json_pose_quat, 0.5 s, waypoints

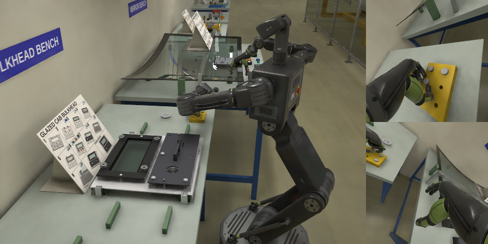R 379 -398 197, 0 0 -100, 98 18 0, 81, tips 15 -1 125, 24 94 126, 7 95 125, -10 40 66, -21 40 59. L 498 -40 18, 3 -1 -100, -93 36 -3, 14, tips 17 -27 106, 17 -68 108, 6 -43 74, -10 -40 66, -21 -39 60. Base. Camera -417 1529 846, 48 -76 -43, -85 -53 -1
{"right": {"position": [0.379, -0.398, 0.197], "rotation": [0.000, 0.640, 0.768, 0.001], "gripper": 0.081, "thumb": [0.015, -0.001, 0.125], "index": [0.024, 0.094, 0.126], "middle": [0.007, 0.095, 0.125], "ring": [-0.010, 0.040, 0.066], "little": [-0.021, 0.040, 0.059]}, "left": {"position": [0.498, -0.040, 0.018], "rotation": [0.010, -0.566, 0.824, -0.013], "gripper": 0.014, "thumb": [0.017, -0.027, 0.106], "index": [0.017, -0.068, 0.108], "middle": [0.006, -0.043, 0.074], "ring": [-0.010, -0.040, 0.066], "little": [-0.021, -0.039, 0.060]}, "base": [0.000, 0.000, 0.000]}

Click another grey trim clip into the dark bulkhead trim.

{"right": {"position": [0.379, -0.397, 0.198], "thumb": [0.015, -0.002, 0.125], "middle": [0.007, 0.094, 0.125], "ring": [-0.010, 0.041, 0.066]}, "left": {"position": [0.497, -0.040, 0.017], "gripper": 0.004, "thumb": [0.017, -0.032, 0.106], "index": [0.018, -0.058, 0.108], "middle": [0.007, -0.043, 0.074], "ring": [-0.010, -0.041, 0.066]}}
